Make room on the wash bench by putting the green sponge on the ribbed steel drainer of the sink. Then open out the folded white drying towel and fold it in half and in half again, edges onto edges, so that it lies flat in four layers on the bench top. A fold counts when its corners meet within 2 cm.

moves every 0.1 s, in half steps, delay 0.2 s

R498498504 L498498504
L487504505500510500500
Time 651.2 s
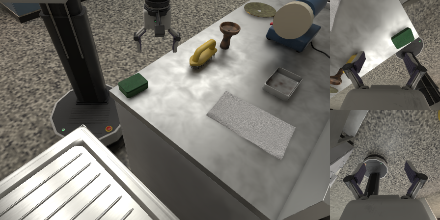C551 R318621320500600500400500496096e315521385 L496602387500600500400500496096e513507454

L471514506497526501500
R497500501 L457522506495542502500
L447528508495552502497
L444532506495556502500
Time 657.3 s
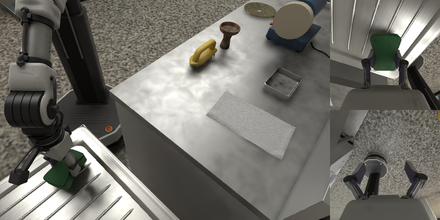C551 R318621320500600500400500496096e315520385 L437636307497600492406500533047e437547383

hold
hold
hold
L501496507
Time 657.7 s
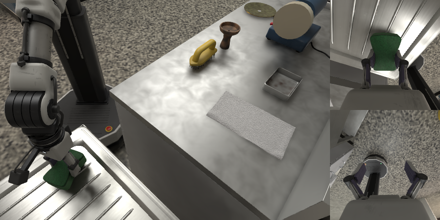C551 R318621320500600500400500496096e315520385 L437636307497600492406500533047e437547383

hold
hold
hold
L500508504
L500520504
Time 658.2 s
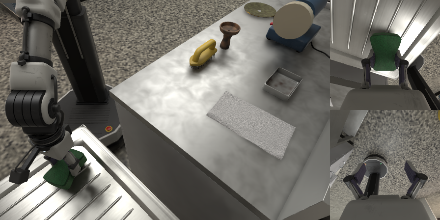C551 R318621320500600500400500496096e315520385 L438636307497600492406500533047e437546383

L500524504
L500522504500500500515
L500512504
hold
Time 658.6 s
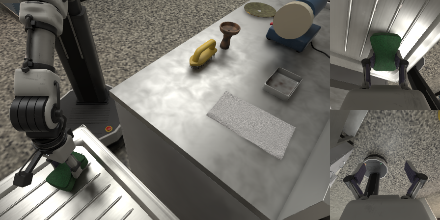C551 R318621320500600500400500496096e315520385 L438640307497600492406500533047e437550383

hold
L500498504500500500517
hold
hold
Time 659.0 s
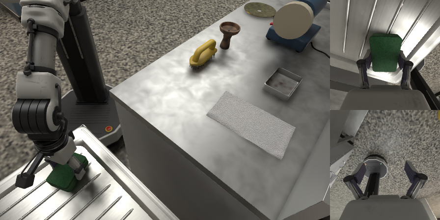C551 R318621320500600500400500496096e315520385 L438642307497600492406500533065e437552383

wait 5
L499496506
hold
hold
hold
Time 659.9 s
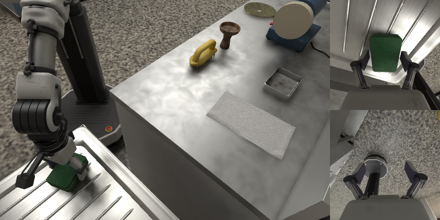C551 R318621320500600500400500496096e315520385 L438642307497600492406500533079e437552383

L501464507497492501500
L505428512497484501497
L522402520498478499500
L543406530498474499497
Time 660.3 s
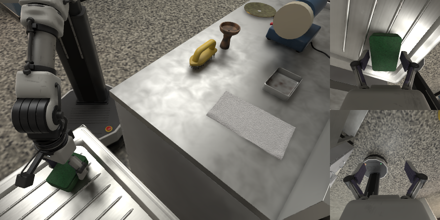C551 R318621320500600500400500496096e315520385 L438640307497600492405500531079e437549383

L575438537498474499500
L601476543500474500500
L615502547500472500500
L617508548501472498497
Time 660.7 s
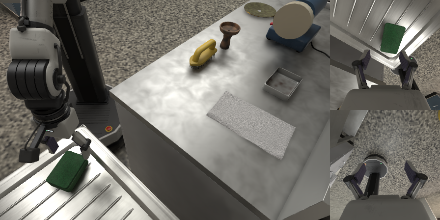C551 R317621320500600500400500496096e315520385 L449622314499599489401501512075e446526388

L614508549499474497500
L615504547499474497500
L614504549499472497500
L614506549499472497497
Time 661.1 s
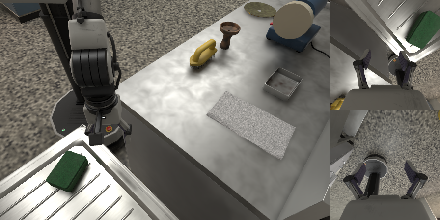C551 R318621320500600500400500496096e315520385 L473624323501599488400500492072e463522394

L615508547499472497500
L615508547499472497500
L615506547499472497500
L615506547499472497497
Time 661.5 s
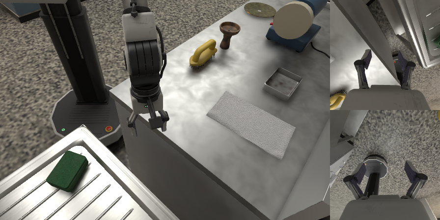C551 R318621320500600500400500496096e315520385 L494625331504599488403500475069e476523399

L612506548499474497500
L614506549497472496500
L612506548497472496500
L617506548499472497497
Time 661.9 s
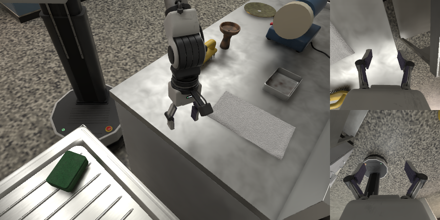C551 R318621320500600500400500496096e315520385 L519627341506599488410500456066e491526407

L615506547499472497500
L612506548499472497500
L612510548500474496500
L607518546500474496497
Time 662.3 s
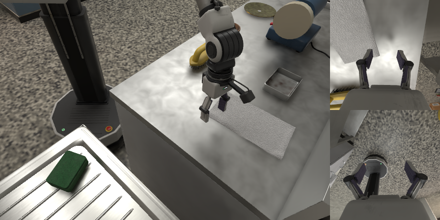C551 R318621320500600500400500496096e315520385 L543629350509599488420499439063e502534415

L581538535497476496500
L548552524497480496500
L521536512
L504512506499496497500
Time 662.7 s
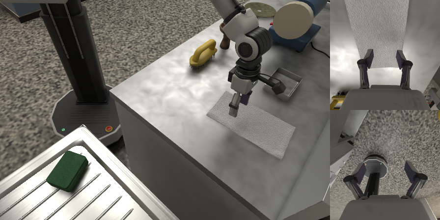C551 R318621320500600500400500496096e315521385 L566636359512599489434499425060e507552416

hold
hold
hold
hold
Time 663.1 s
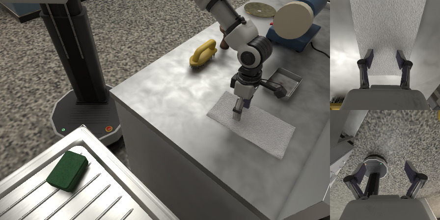C551 R318621320500600500400500496096e315521385 L567639360513599489437500422060e507554416

hold
L495496502
hold
hold
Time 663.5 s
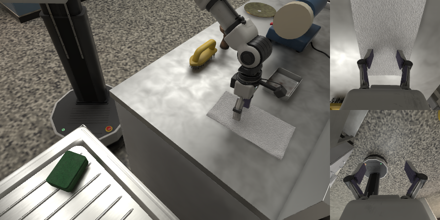C551 R318621320500600500400500496096e315521385 L568639360513598489437500422060e507554416

hold
L495506506
L493514505
L494516504
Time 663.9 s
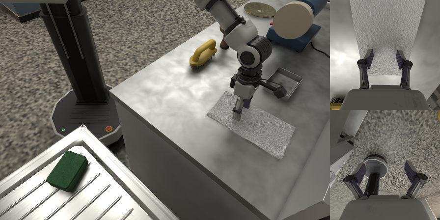C551 R318621320500600500400500496096e315521385 L567639359513598489437500422060e507554416

L496512505
L496506505
hold
hold
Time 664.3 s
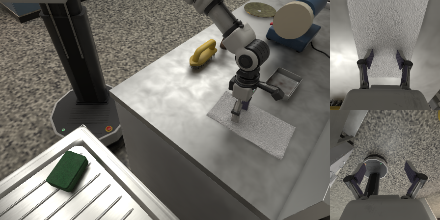C551 R318621320500600500400500496096e315521385 L567642360513598489437500422060e507557416

L490504524504506502500
L482500547505512504500
L474500567506518505500
L469500581508524506500
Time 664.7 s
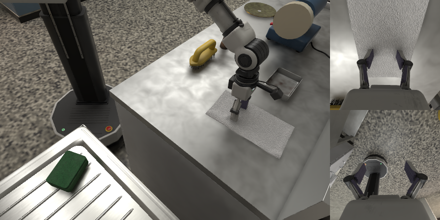C551 R318621320500600500400500496096e315521385 L566642362512599490435500424060e507555416

L467502586509526509500
L466502583511526510500
L465502585512526508500
L467502582512524508500
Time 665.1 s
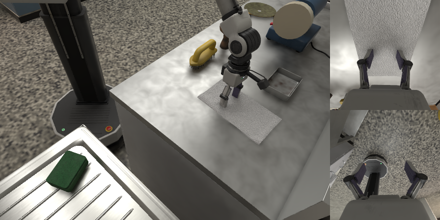C551 R318621320500600500400500496096e315521385 L561642377506600493423500436060e515542429

L469502572510522507500
L476498557509518504500
L482486536505510503500
L490476515
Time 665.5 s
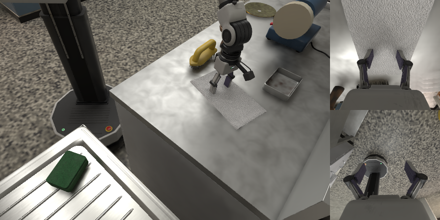C551 R318621320500600500400500496096e315521385 L554642393501600499413500451060e523539448

L496478505
L496488505
hold
hold
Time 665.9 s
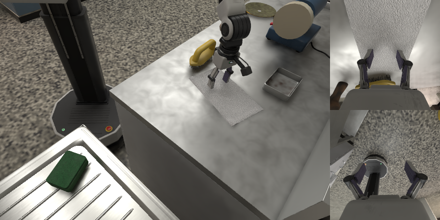C551 R318621320500600500400500496096e315521385 L554639394500600500412500452060e525539452

L519486489494500495496
L541476471487500491489
L557474457481500489500
L565478449478500487494
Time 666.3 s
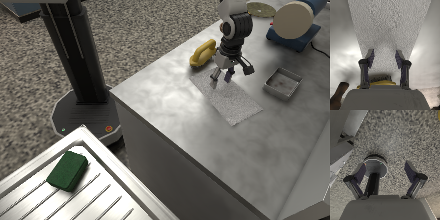C551 R318621320500600500400500496096e315521385 L557638392502600497412500452052e525539452

L573482442476500486500
L574488440477500484494
L572492440475500483500
L570496443475500483496
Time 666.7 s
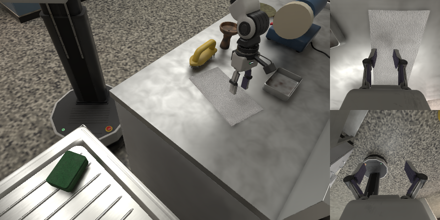C551 R318621320500600500400500496096e315521385 L571634381510598482412500452039e522539444

L560506451478500485500
L543514463481500489500
L522510482488502492500
L506502496
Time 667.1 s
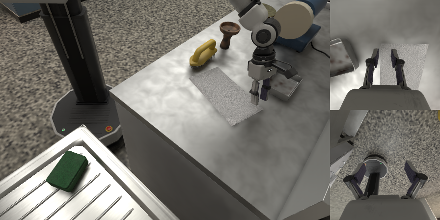C551 R318621320500600500400500496096e315521385 L585635369519593468412502452032e517549431

L498496504496500498500
hold
hold
hold
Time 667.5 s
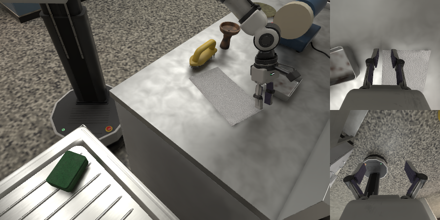C551 R318621320500600500400500496096e315521385 L588636367521591464412502453032e516555429

hold
L491510505
L488520505
L491520505501500498500
L494510504501500498494
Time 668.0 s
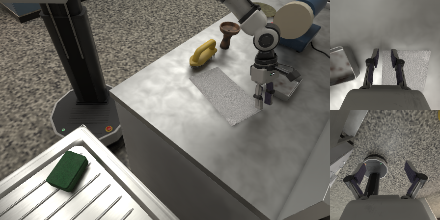C551 R318621320500600500400500496096e315521385 L587638367521591464412502453032e516557428

L493502501
L490500502500500500487
L488500501
L489500499500500500494
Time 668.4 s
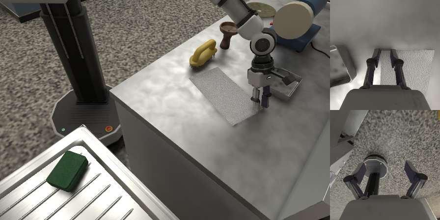C551 R318621320500600500400500496096e315521385 L586640367522591464412502453026e515558428

L489500499
L489500499500500500494
L486500497500500500494
L484500497500500500495
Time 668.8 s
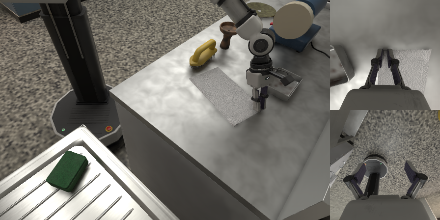C551 R318621320500600500400500496096e315521385 L585641366522591464412502453009e515556427

hold
hold
hold
L495494502
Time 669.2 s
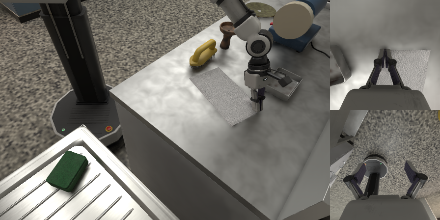C551 R318621320500600500400500496096e315521385 L583641365522591464412502453002e515555427

L487480498
L484466497
L485470499
hold
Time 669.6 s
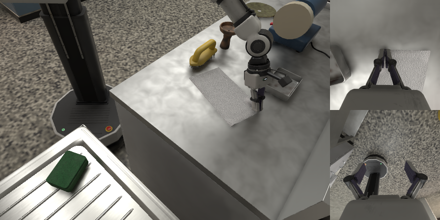C551 R318621320500600500400500496096e315521385 L583640365521591464412502453002e515553428

hold
hold
L482474505505498494500
L463448502512498490500
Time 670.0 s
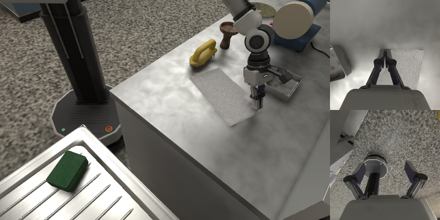C551 R318621320500600500400500496096e315521385 L581636364521591464412502453002e516549429

L445432498515498487500
L434430494517496484500
L427432489518496482500
L427438484520496483500
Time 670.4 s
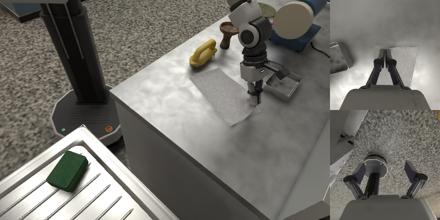C551 R318621320500600500400500496096e315521385 L576629364527591470413510452002e516538433

L425442481519496485500
L423448480519496485500
L418460476519498485500
L419476469518498482500
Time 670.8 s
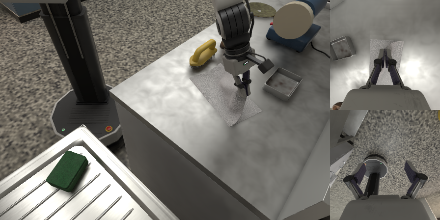C551 R318621320500600500400500496096e315521385 L561616360539590482416526452002e511524431

L425506461518496482500
L433532456517496484500
L439548452517496484500
L442554454517498484500
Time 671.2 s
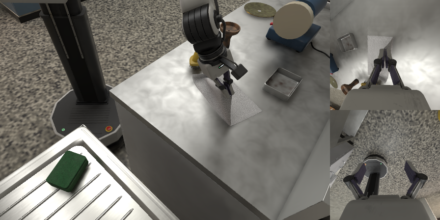C551 R318621320500600500400500496096e315521385 L545612353550586494422543455002e498518417

L446558456516498486500
L450560456516498486500
L455564456515498483500
L459566457515498483500
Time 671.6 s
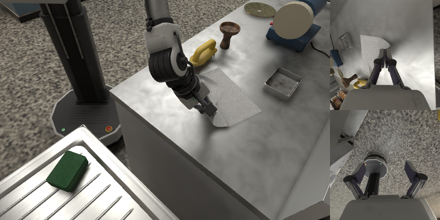C551 R318621320500600500400500496096e315520385 L533624343560580507429557459002e480531398

L469558467513498486500
L479542479510500489515
L488518492
L492496498
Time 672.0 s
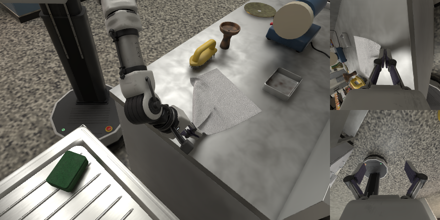C551 R318621320500600500400500496096e315520385 L525637333568572517436569465002e467557388

L493490501
L489492499
L475490492
L461482485
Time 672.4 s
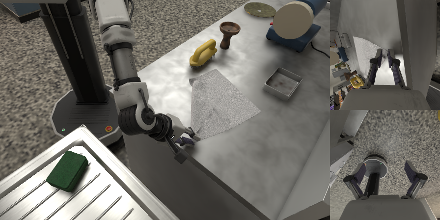C551 R318621320500600500400500496096e315520385 L523640331569570518438571467017e464564388

L459462484
L466448488
L481460497
hold
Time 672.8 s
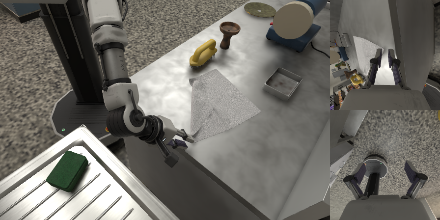C551 R318621320500600500400500496096e315520385 L516635327570570518438571466017e460560386

hold
L499498506
hold
hold
